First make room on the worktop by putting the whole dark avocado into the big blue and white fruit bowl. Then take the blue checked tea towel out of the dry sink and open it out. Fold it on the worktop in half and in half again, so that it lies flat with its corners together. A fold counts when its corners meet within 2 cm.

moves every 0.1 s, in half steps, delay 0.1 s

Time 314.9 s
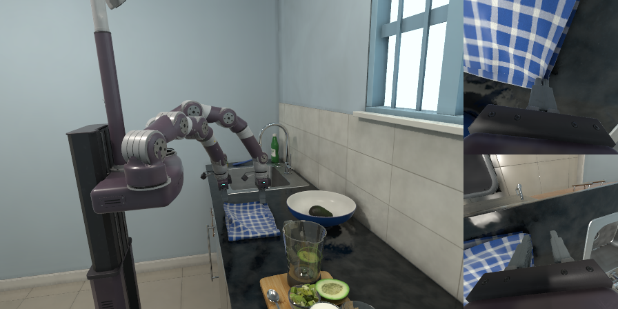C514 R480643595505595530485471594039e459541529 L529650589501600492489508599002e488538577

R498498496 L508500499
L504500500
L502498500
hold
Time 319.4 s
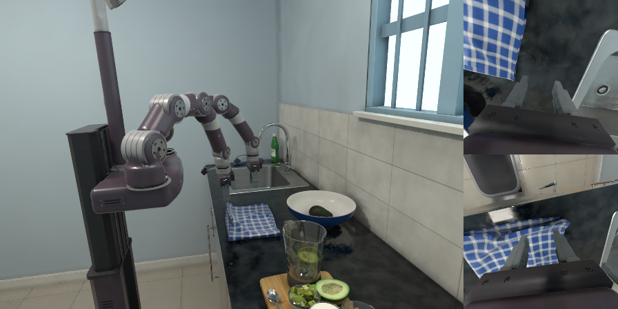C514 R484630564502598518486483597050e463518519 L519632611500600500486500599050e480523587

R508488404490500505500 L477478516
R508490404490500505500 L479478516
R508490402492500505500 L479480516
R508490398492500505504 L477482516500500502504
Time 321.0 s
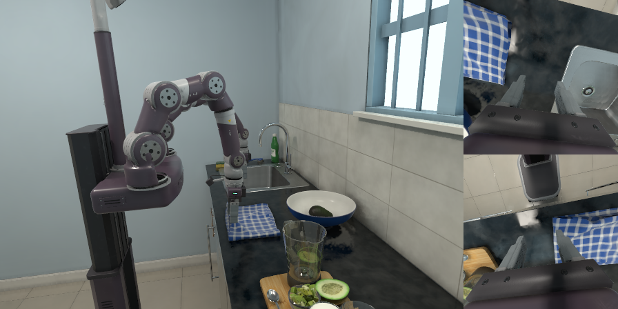C514 R491626500492600499486499599060e479502489 L506624620500600500486500599060e471513592

hold
hold
R500498504 L501498490500504500503
R501498510500500500505 L505500482500510500495
R501500516500500498500 L508502475500516500500
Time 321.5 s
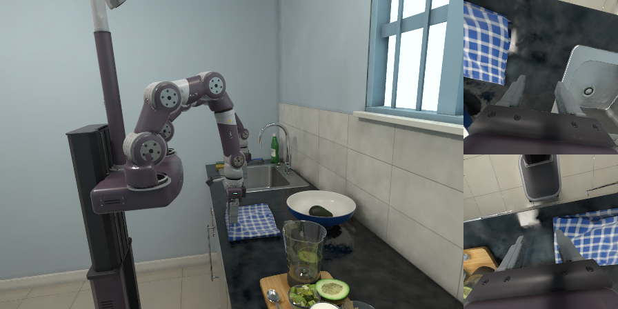C514 R491626501492600499486500599060e479502489 L507624620500600500487500599063e471513592

R500502524 L511506467500522500488
R499504534502500498500 L516512457500530500500
R499506540502500496500 L520518451500534500495
R498510544 L520522450500534498500
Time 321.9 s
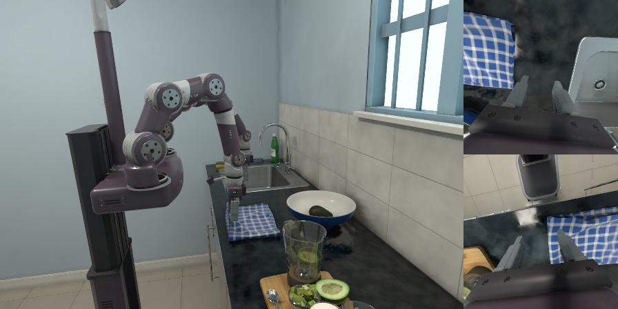C514 R492627507493600499486500599065e478504493 L510626613499600500504500600050e474514588

R498512548500500498503 L520526448500536498495
R496512550500500496500 L516528447500536500500
R494514552 L516530449500536500495
R492514553502500496500 L516530451500536500500
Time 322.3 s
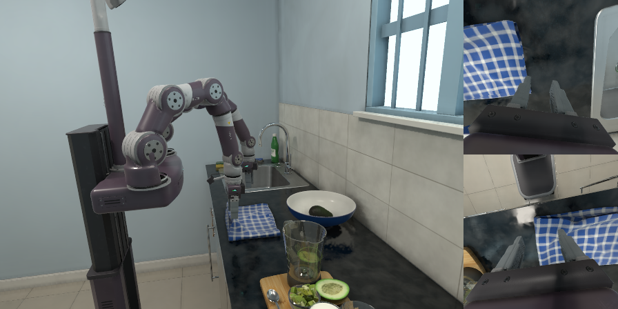C514 R492630518495600499486501599068e476508500 L514632602500600500531500595040e479518582

R491516555 L516532453500536498495
R493524558502500496500 L514536455498534498500
R493532560502500496505 L514540455498534500497
R494532554502500496500 L511538461500530500500
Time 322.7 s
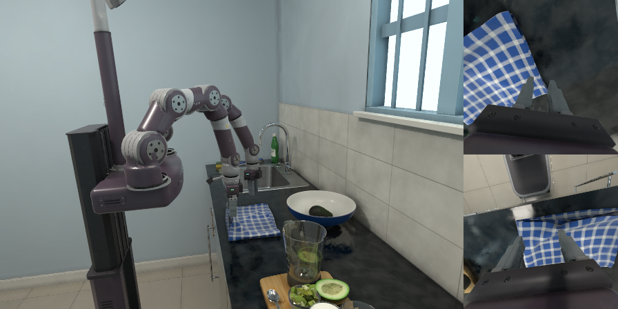C514 R491634531498600499486501599068e473514508 L518640592500600500556500583030e483524577

R496530550502498496497 L509534467500524498500
R495524538 L506526474500518498500
R494514524502500498500 L505518482500512498500
R497506510 L503508488500506500500
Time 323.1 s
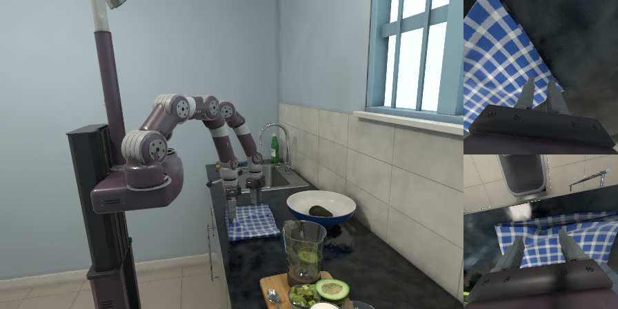C514 R490641542500600499486501599070e471522515 L521648585500600500571500570027e487531573

R498502502 L499502494500502500503
L498498498
L498498500500500500495
hold
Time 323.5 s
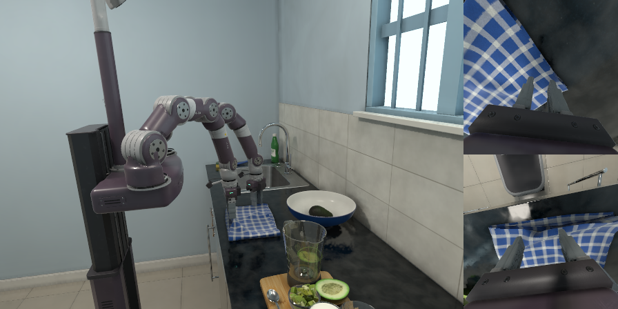C514 R489642543500600500486500599070e471523516 L521650584500600500573500568030e487532572

hold
L498496498
hold
hold
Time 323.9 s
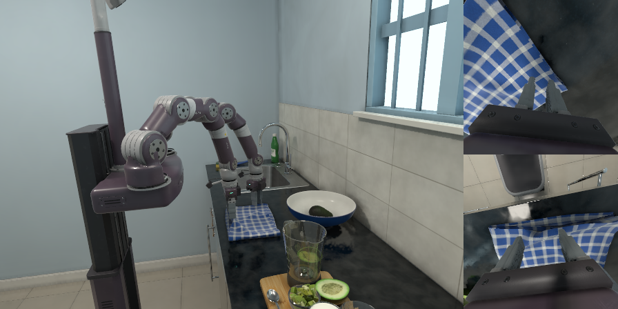C514 R489642543500600500486500599070e471523516 L521650584500600500573500568025e487532572

hold
L498502498
L498508498
L498510498
L498510498
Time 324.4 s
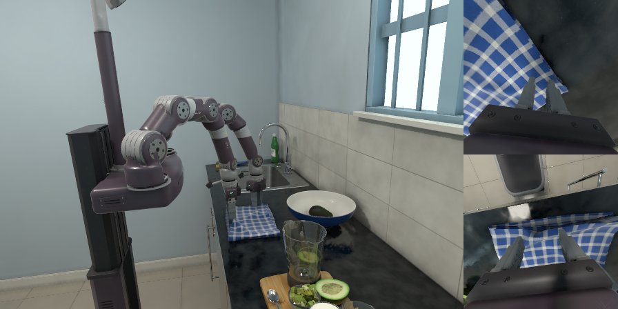C514 R489642543500600500486500599070e471523516 L521651584500600500573500568025e487533573

L498508498
L498508498
L498508498
L498508496
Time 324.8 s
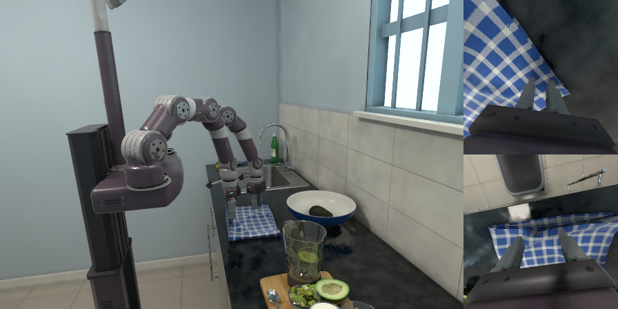C514 R489642543500600500486500599070e471523516 L521654584500600500573500568025e488535573

L498508496
L500508498
L498504498
L498498498
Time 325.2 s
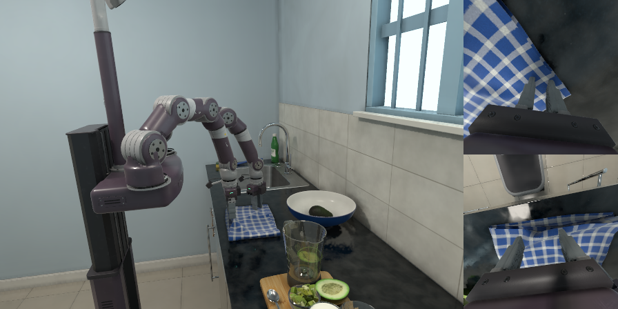C514 R489642543500600500486500599070e471523516 L521655584500600500573500568025e488537573

hold
hold
L498498498
hold
hold
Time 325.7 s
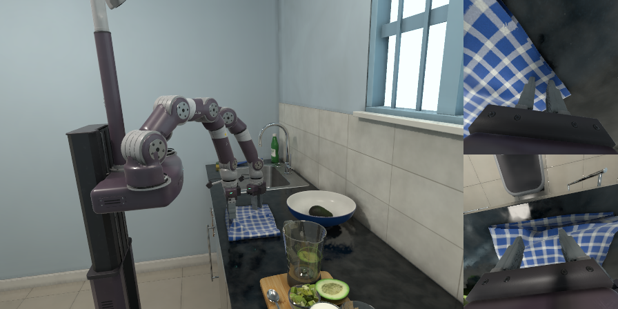C514 R489642543500600500486500599070e471523516 L521655584500600500573500568025e488537573

hold
R498504502
R500508504
R500508504
R500506504
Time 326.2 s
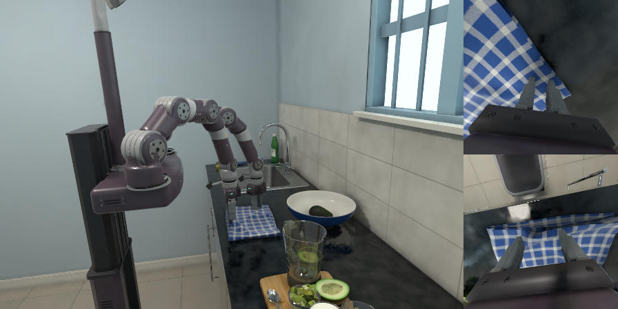C514 R490644544500600500486500599070e471525516 L521655584500600500573500568025e488537573

R498508504
R498508502
R500508502
R500508500
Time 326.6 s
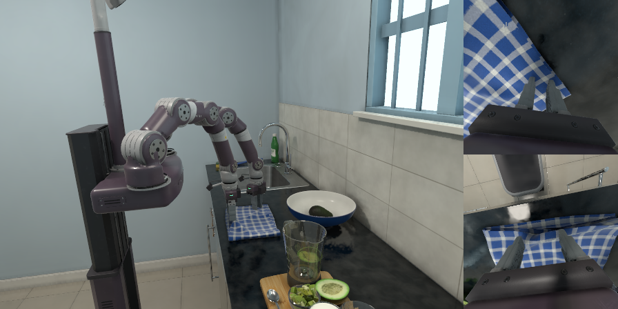C514 R489646545500600500486500599070e471527517 L521655584500600500573500568025e488537573

R498510498
R496508498
R492506497
R490506495
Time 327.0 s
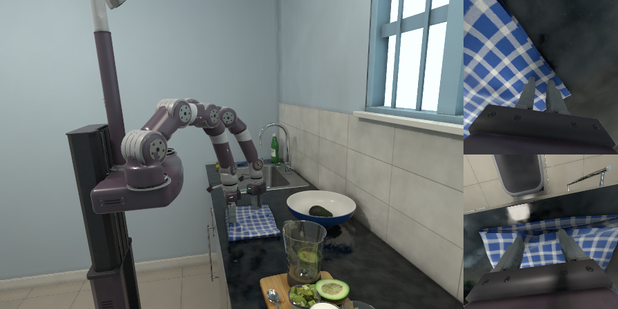C514 R489648545500600500486500599070e471529518 L521655584500600500573500568025e488537573

R490506495
R490506495
R490506495
R490508497
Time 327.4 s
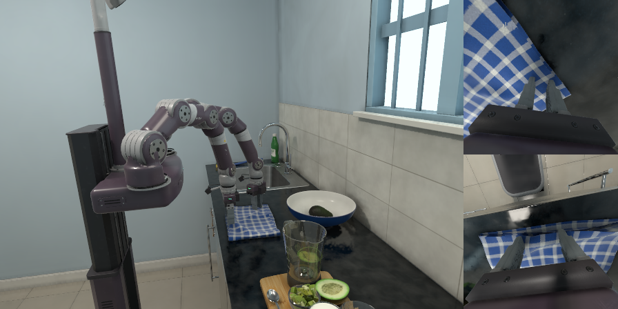C514 R487650545500600500486500599070e470530518 L521655584500600500573500568025e488537573

R492510497
R492508497
R492506497
R492508497
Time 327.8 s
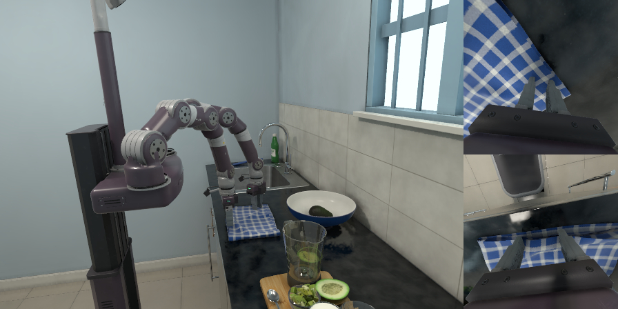C514 R486652545500600500486500599070e470532519 L521655584500600500573500568025e488537573

R496508498
R498508498
R498510498
R496510498
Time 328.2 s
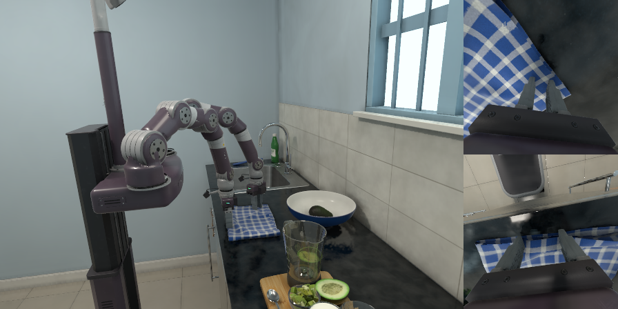C514 R485654545500600500486500599070e469533519 L521655584500600500573500568025e488537573

R496508498
R498504498
hold
hold
R500490500
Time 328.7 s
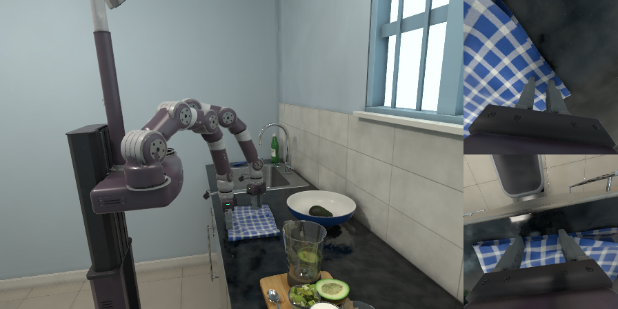C514 R485655545501600500486500599070e469535519 L521655584500600500573500568025e488537573

R502474502
R501460506
R503454516
R501452542
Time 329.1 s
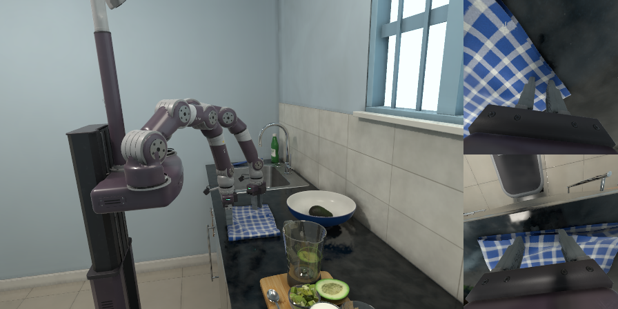C514 R486649546500600500486500599070e469531519 L521655584500600500573500568025e488537573

R499458566
R499474580
R499492582
R496500570
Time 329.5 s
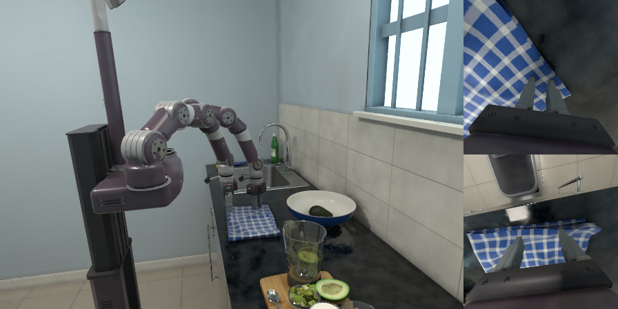C514 R486642562500600499486501599070e466529522 L521655584500600500573500568025e488537573

R495500558
R496500546
R497498532
R497498516
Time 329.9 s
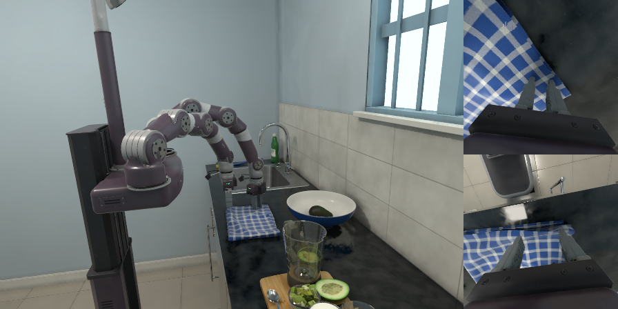C514 R486642574500600499486501599070e464538527 L521655584500600500573500568025e488537573

hold
hold
hold
R498500498
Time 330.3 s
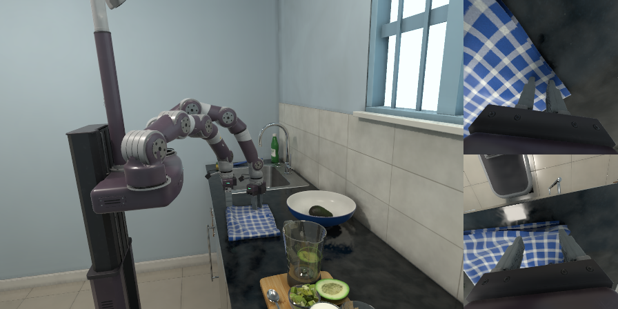C514 R485642575500600500486500599070e463540527 L521655584500600500573500568025e488537573

R498504500
R496508500
R496510500
R498510500
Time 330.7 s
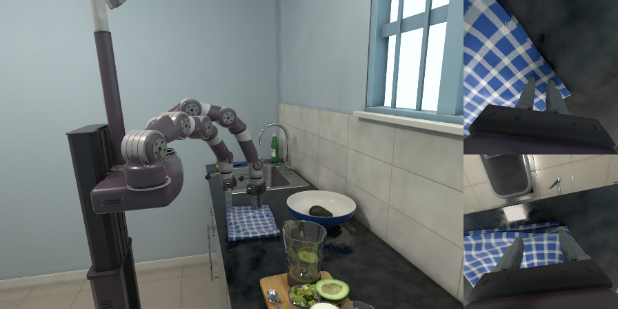C514 R485644576500600500486500599070e463541527 L521655584500600500573500568025e488537573

R498510500
R496510500
R496508498
R496508496
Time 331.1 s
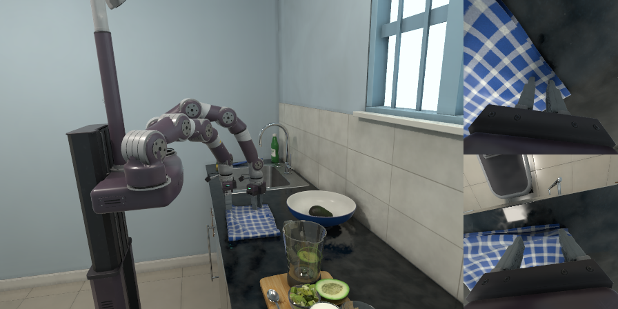C514 R485646576500600500486500599070e463544528 L521655584500600500573500568025e488537573

R494510496
R495508494
R495506492
R495506494
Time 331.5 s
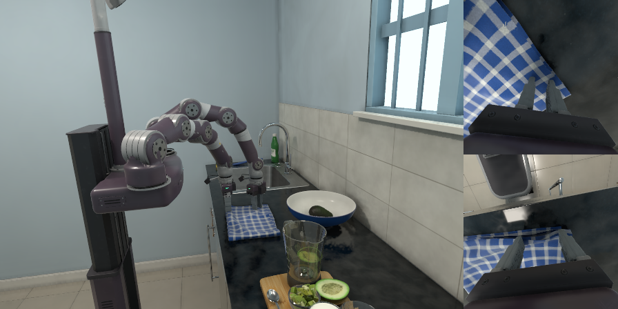C514 R484649575500600500486500599070e463545528 L521655584500600500573500568025e488537573

R493506493
R493506491
R493506491
R495508492
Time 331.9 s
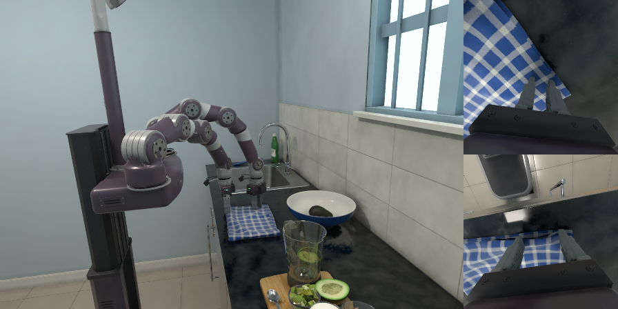C514 R483651574500600500486500599070e462545528 L521655584500600500573500568025e488537573

R495508494
R495506494
R496506496
R496508496
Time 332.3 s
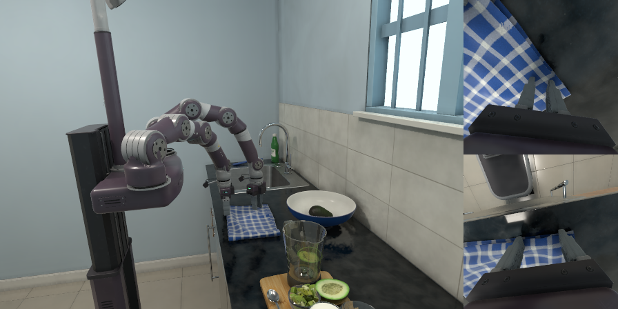C514 R482652573500600500486500599070e462546528 L521655584500600500573500568025e488537573

R496510498
R498512498
R498510498
R498510496
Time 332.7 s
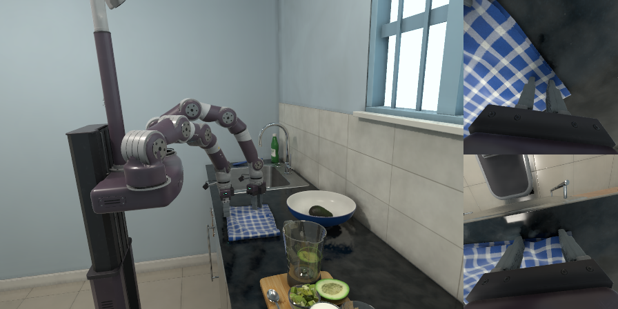C514 R482655573500600500486500599070e462548528 L521655584500600500573500568025e488537573

hold
R498498498 L498498498
hold
hold
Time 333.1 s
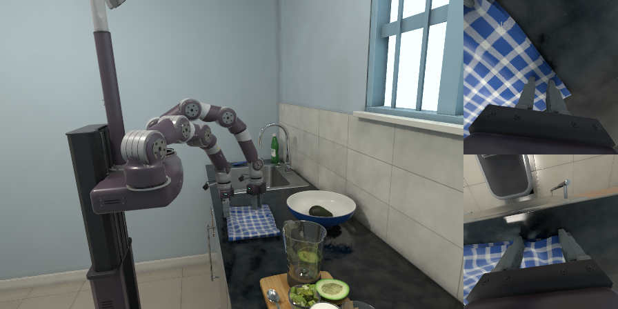C514 R482655573500600500486500599070e462549528 L521655584500600500573500568025e488537573

hold
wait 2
R496486496
R497470494
R499460488
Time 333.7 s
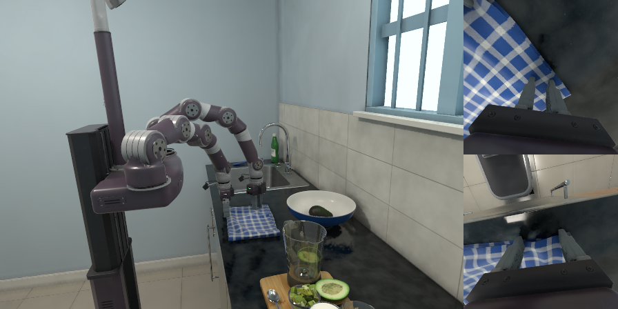C514 R482654573500600500486500599070e462547528 L521655584500600500573500568025e488537573

R502456478
R510456453
R518458427
R523468414
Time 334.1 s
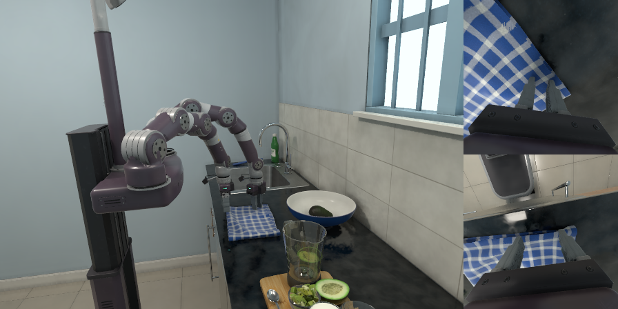C514 R483645568501600500486500599070e463536526 L521655584500600500573500568025e488537573

R527480412
R529488414
R527494416
R529498418
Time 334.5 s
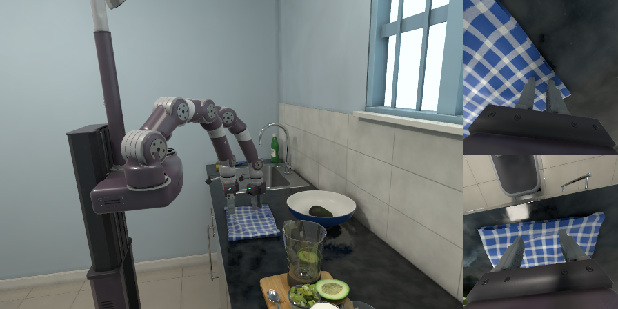C514 R489640549500600501486499599070e469524517 L521655584500600500573500568025e488537573

R531498420
R535496417
R537496417
R532498426
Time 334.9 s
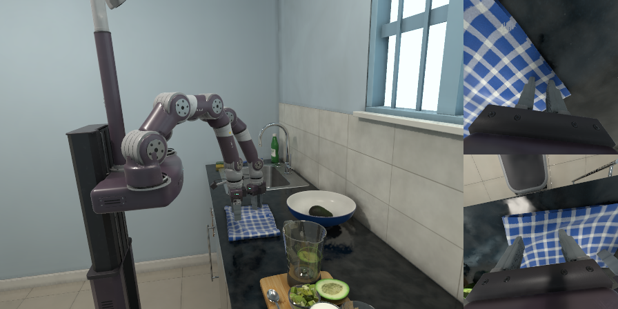C514 R496640532500600501486499599070e476519509 L521655584500600500573500568025e488537573

R523500438
R518500453
R513500465
R508498481
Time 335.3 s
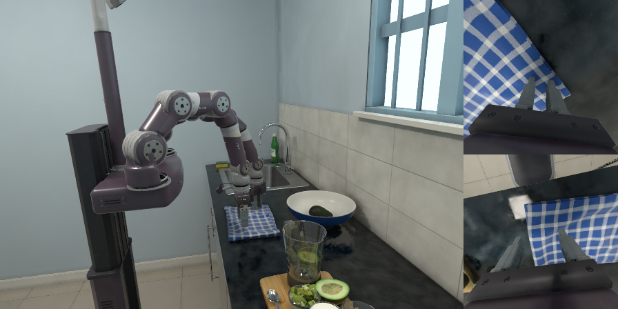C514 R502640519500600500486500599070e482518501 L521655584500600500573500568025e488537573

hold
hold
hold
R500500498500494500500
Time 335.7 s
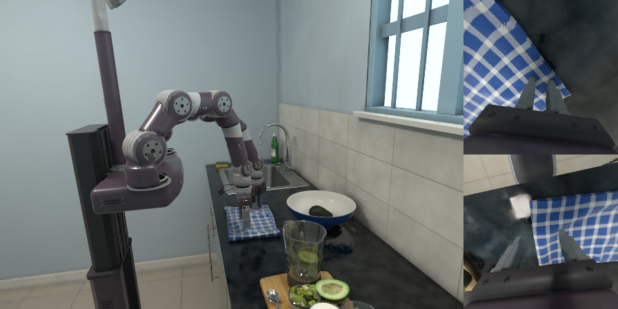C514 R503640516500600500486500599070e483518500 L521655584500600500573500568025e488537573

R504500496500488500500
R508498497500484500500
R510498497500478500504
R512500495500470500500
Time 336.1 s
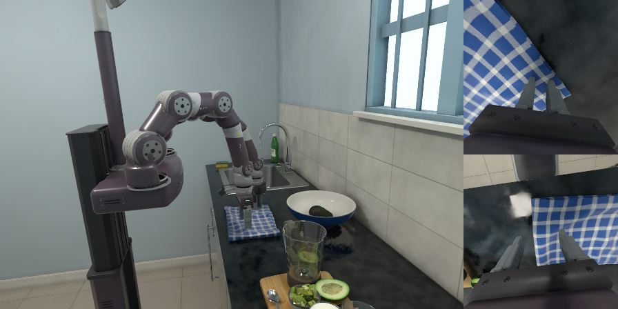C514 R504640516500600500478500598070e484518499 L521655584500600500573500568025e488537573

R514500495500466500500
R514498497500464500500
R516498497500464498500
R518500498500464498500
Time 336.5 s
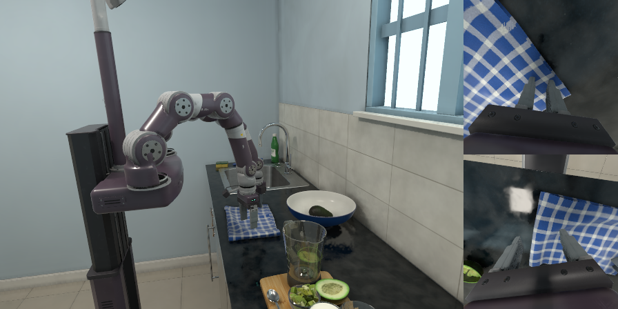C514 R508640516500600500454500589074e485519498 L521655584500600500573500568025e488537573

R516500499500464500500
R516500499500464500503
R516498499502464500500
R516500497500464500496
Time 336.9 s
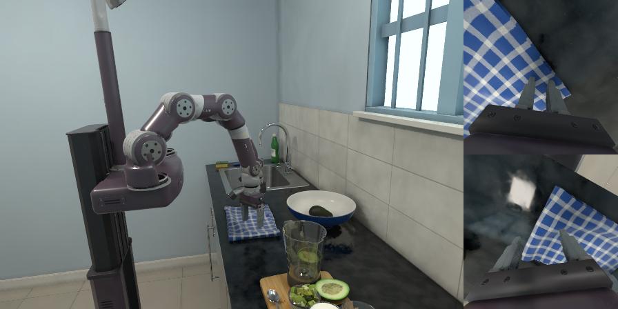C514 R512640516500600500431500573077e487520498 L521655584500600500573500568025e488537573

R516502497500466498497
R516502499500464498500
R516504499500464500500
R516506499500464500500
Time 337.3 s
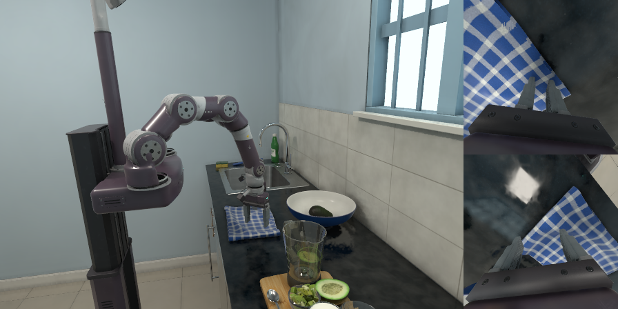C514 R516641516500600500414500550074e489522497 L521655584500600500573500568025e488537573

R516506499500464500500
R518508499500464500500
R516510497500466498500
R514508497502470498500
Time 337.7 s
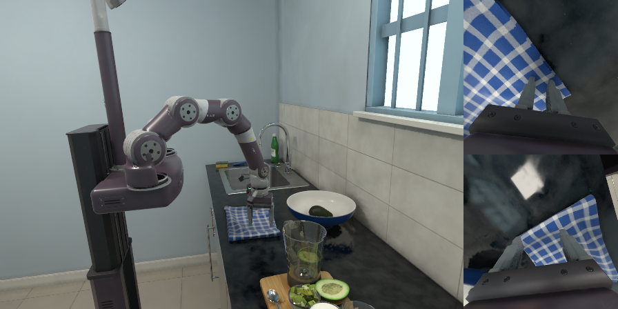C514 R520643516499600500403500524074e491525497 L521655584500600500573500568025e488537573

R512506499502474500504
R508506499500482500500
R506504499500488498500
R502500498500494498497
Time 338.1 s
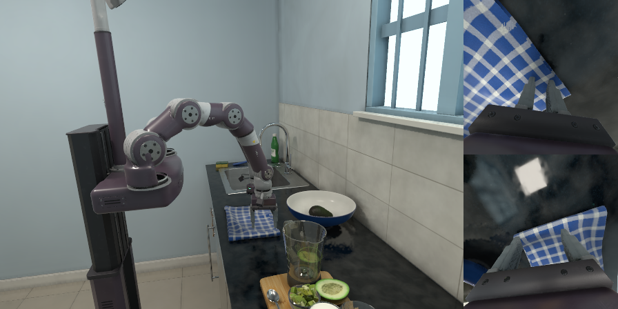C514 R523645516500600500400500505078e492528496 L521655584500600500573500568025e488537573

R498498498500498500500
hold
hold
hold
hold
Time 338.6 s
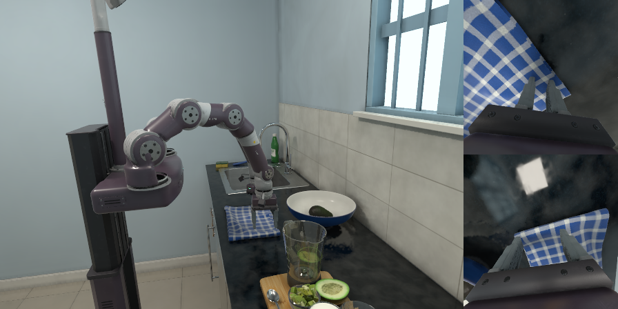C514 R524645516500600500400500502075e492528496 L521655584500600500573500568025e488537573

R498502498
R496506498
R496508498
R498510498
R498510496
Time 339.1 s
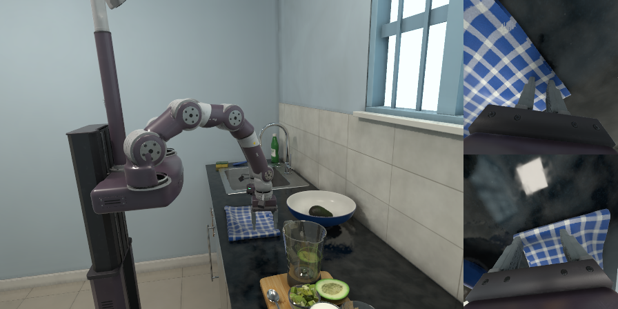C514 R523647516500600500400500502075e493530496 L521655584500600500573500568025e488537573

R498508496
R498508496
R500508496
R500508496
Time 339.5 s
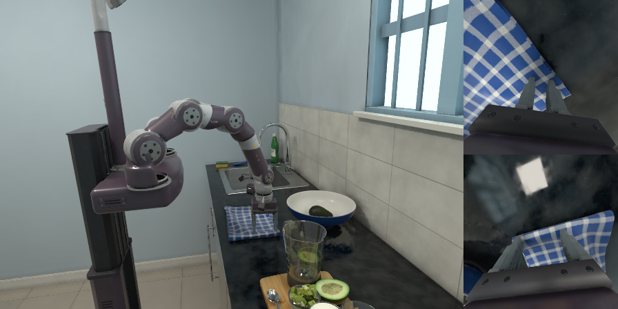C514 R523649516500600500400500502075e493532496 L521655584500600500573500568025e488537573

R499508494
R499510492
R499510492
R499508494
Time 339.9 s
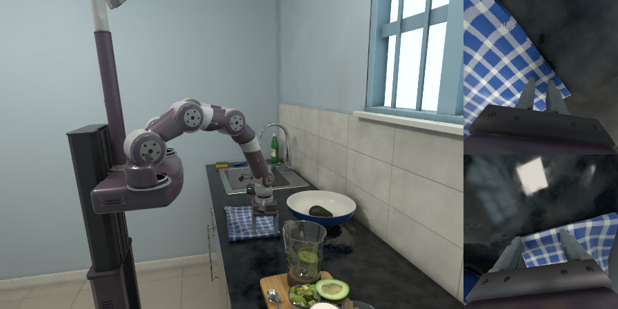C514 R524651515500600500400500502075e494534496 L521655584500600500573500568025e488537573

R498508496
R498510498
R498514498
R498516496
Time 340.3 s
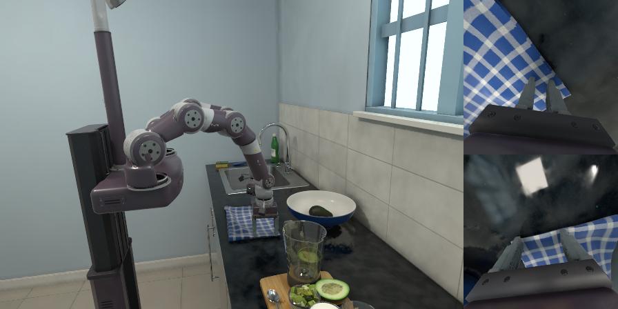C514 R524653514500600500400500502075e494535496 L521655584500600500573500568025e488537573

R500494498
hold
hold
hold
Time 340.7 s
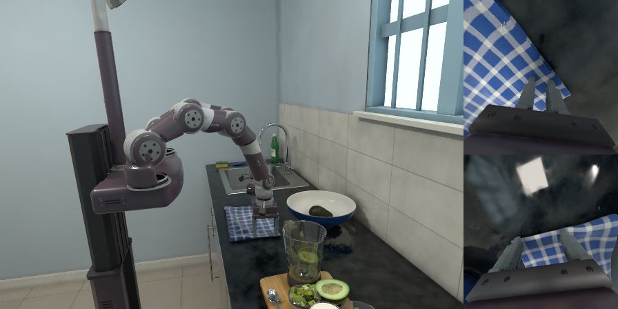C514 R524653514500600500400500502075e494535496 L521655584500600500573500568025e488537573

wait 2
R498500498
R498502498
R496504498
R496506500
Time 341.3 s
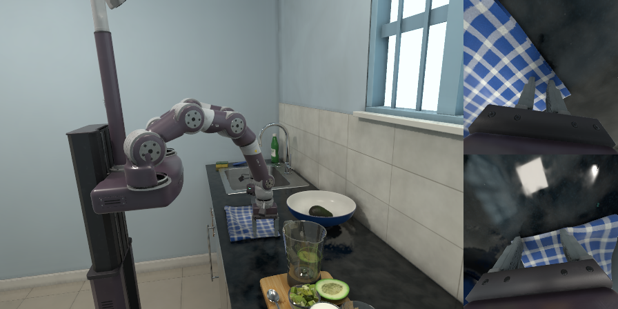C514 R524654514500600500400500502075e494536496 L521655584500600500573500568025e488537573

R496506500
R498504498
R496504498
hold
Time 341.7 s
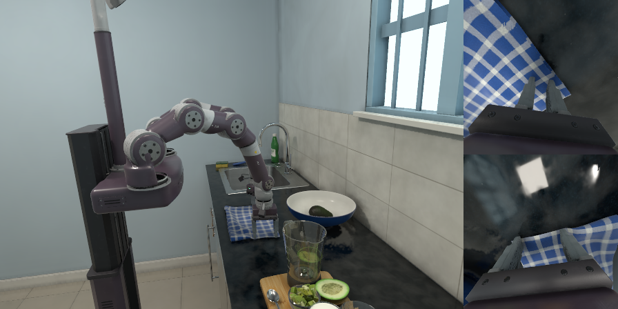C514 R524655514500600500400500502075e494537496 L521655584500600500573500568025e488537573

hold
R496490498 L498488498
R496476498 L498478498500500500506
R496460498 L496466500
